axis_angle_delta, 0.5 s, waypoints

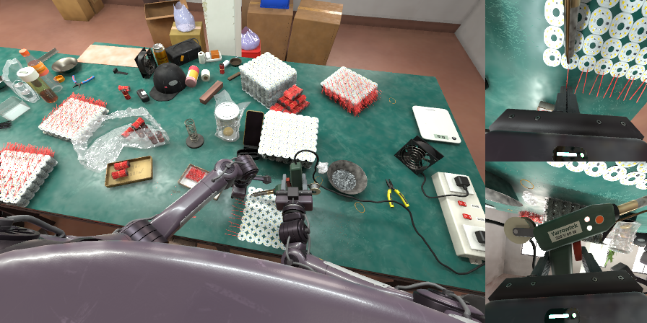R 503 -88 894, 97 3 -23, -9 96 -26, 54. L 458 110 773, -1 16 -99, -100 -8 -1, 0. Base. Head 12 58. Camera 123 14 1567, 52 11 -85, 21 -98 0

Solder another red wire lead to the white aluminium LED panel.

right position: -0.4 0.2 0.1; rotation: -0.87 -0.28 0.40 0.2; gripper: 4.5
left position: -0.3 -0.2 -0.5; gripper: 0.0
base: 0.0 0.0 0.0
head: -0.1 0.0
